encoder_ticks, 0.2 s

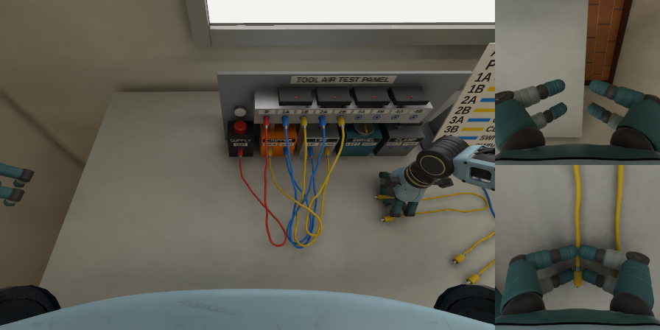R joints 84 76 -122 105 76 -54 -144, 372 -389 -9, 0 -1 -100, -100 3 0, 0, tips 19 -7 108, 19 8 108, -19 12 107, -19 -12 107. L joints 67 112 -74 126 94 -80 -75, 300 450 191, 0 0 -100, 0 100 0, 28, tips 19 22 109, 19 -22 109, -19 -22 109, -19 22 109. Torso joints 752. Base. Head 0 60. Camera 118 1 616, 51 0 -86, 0 -100 0
3001,2918,658,3244,2913,1430,406,0,19,-7,108,19,8,108,-19,12,107,-19,-12,107,2807,3326,1211,3485,3117,1133,1194,28,19,22,109,19,-22,109,-19,-22,109,-19,22,109,752,0,0,2048,2047,2726

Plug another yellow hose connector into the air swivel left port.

3026,2949,674,3276,2917,1387,399,0,19,2,101,19,-6,97,-19,-1,97,-19,2,98,2808,3328,1211,3486,3118,1133,1192,28,19,22,109,19,-22,109,-19,-22,109,-19,22,109,752,0,0,2048,2047,2726
